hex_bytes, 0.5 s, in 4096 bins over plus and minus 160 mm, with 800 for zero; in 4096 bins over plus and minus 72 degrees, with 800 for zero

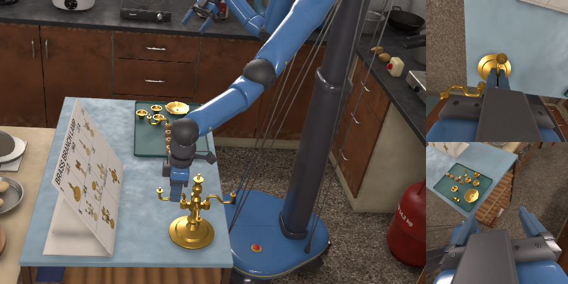R 15 862 2131, -50 67 -55, -74 0 67, 94. L 5 978 1137, -4 100 0, -8 0 100, 8. Base. Camera 1126, 7 56 82, 99 -12 0

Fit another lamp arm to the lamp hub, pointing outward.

8008008008008008000007FB80085E8027FC801AF9800800800
